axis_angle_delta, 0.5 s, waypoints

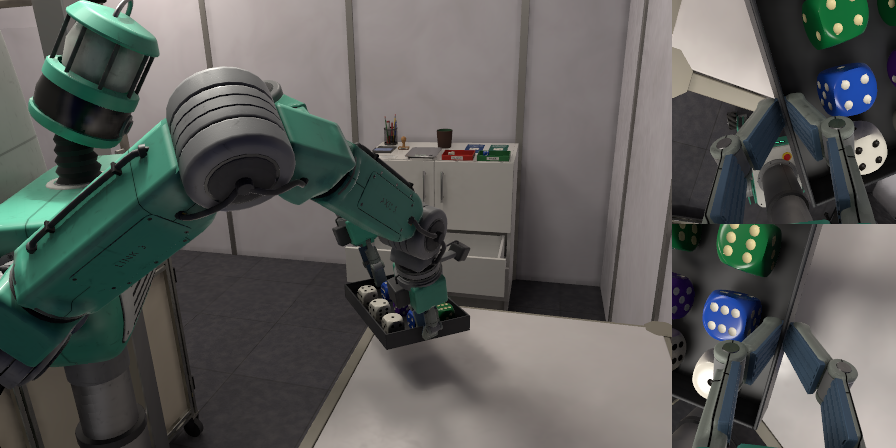R 561 -130 1118, 18 32 -93, 24 -93 -27, 4. L 525 67 1117, 28 -22 -93, 11 -96 26, 4. Base. Camera 338 -911 1594, 11 93 -34, 99 -13 -6

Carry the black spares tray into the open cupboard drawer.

right position: -2.3 2.9 0.4; rotation: -0.02 -0.01 -1.00 10.1; gripper: 0.0
left position: 1.4 3.4 0.3; rotation: -0.05 -0.01 -1.00 9.9; gripper: 0.0
base: 0.0 0.0 0.0
